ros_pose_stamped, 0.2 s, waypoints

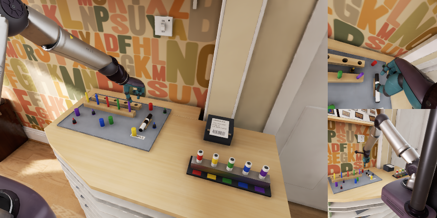R 696 -23 142, 1 0 -100, 89 -46 1, 16, tips 15 25 124, 15 68 126, 6 43 74, -10 40 66, -21 39 60. Base. Camera 18 -400 643, 76 26 -59, 32 -95 0
pose: {position: {x: 0.6961, y: -0.0225, z: 0.1419}, orientation: {x: 0.854, y: 0.521, z: 0.002, w: 0.003}}
gripper: {position: 0.0162}
thumb: {thumb_x: 0.0152, thumb_y: 0.0247, thumb_z: 0.1244}
index: {index_x: 0.0155, index_y: 0.0684, index_z: 0.1257}
middle: {middle_x: 0.0062, middle_y: 0.0434, middle_z: 0.0741}
ring: {ring_x: -0.0103, ring_y: 0.0400, ring_z: 0.0659}
little: {little_x: -0.0215, little_y: 0.0387, little_z: 0.0595}
base: {forward: 0.0000, left: 0.0000, turn_left: 0.000}

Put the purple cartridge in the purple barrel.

pose: {position: {x: 0.7158, y: 0.0175, z: 0.1350}, orientation: {x: 0.837, y: 0.546, z: 0.002, w: 0.003}}
gripper: {position: 0.0161}
thumb: {thumb_x: 0.0153, thumb_y: 0.0249, thumb_z: 0.1244}
index: {index_x: 0.0154, index_y: 0.0686, index_z: 0.1257}
middle: {middle_x: 0.0061, middle_y: 0.0435, middle_z: 0.0741}
ring: {ring_x: -0.0104, ring_y: 0.0402, ring_z: 0.0659}
little: {little_x: -0.0212, little_y: 0.0386, little_z: 0.0595}
base: {forward: 0.0000, left: -0.0002, turn_left: 0.000}
